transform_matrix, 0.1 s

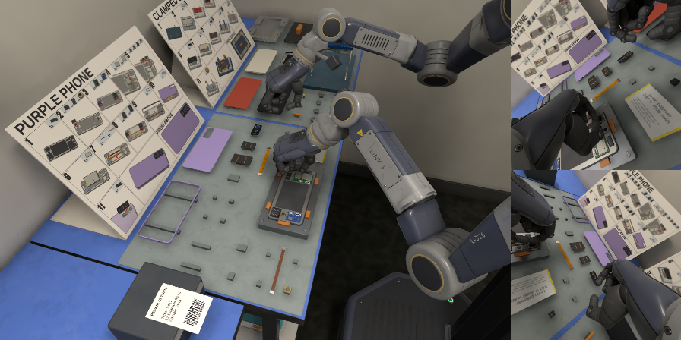R 531 -228 67, -1 0 -100, 84 55 0, 9, tips 17 30 107, 18 65 108, 7 43 74, -10 40 66, -21 39 60. L 465 -61 26, 0 0 -100, -100 -1 0, 0, tips 17 -40 106, 19 -50 107, 7 -45 65, -10 -42 58, -21 -41 52. Base. Camera 346 537 636, 23 -67 -71, -95 -30 -3
right matrix: -0.547 0.837 -0.005 0.531 0.837 0.547 0.003 -0.228 0.006 -0.003 -1.000 0.067; gripper: 0.009; thumb: 0.017 0.030 0.107; index: 0.018 0.065 0.108; middle: 0.007 0.043 0.074; ring: -0.010 0.040 0.066; little: -0.021 0.039 0.060
left matrix: 0.011 -1.000 -0.001 0.465 -1.000 -0.011 -0.005 -0.061 0.005 0.001 -1.000 0.026; gripper: 0.000; thumb: 0.017 -0.040 0.106; index: 0.019 -0.050 0.107; middle: 0.007 -0.045 0.065; ring: -0.010 -0.042 0.058; little: -0.021 -0.041 0.052
base: 0.000 0.000 0.000

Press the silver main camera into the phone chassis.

right matrix: -0.547 0.837 -0.005 0.531 0.837 0.547 0.003 -0.228 0.005 -0.002 -1.000 0.067; gripper: 0.010; index: 0.017 0.065 0.108; middle: 0.006 0.043 0.074; ring: -0.010 0.041 0.066; little: -0.021 0.039 0.059
left matrix: 0.011 -1.000 -0.001 0.461 -1.000 -0.011 -0.005 -0.045 0.005 0.001 -1.000 0.040; thumb: 0.018 -0.043 0.104; index: 0.020 -0.047 0.105; ring: -0.010 -0.043 0.057; little: -0.021 -0.040 0.053
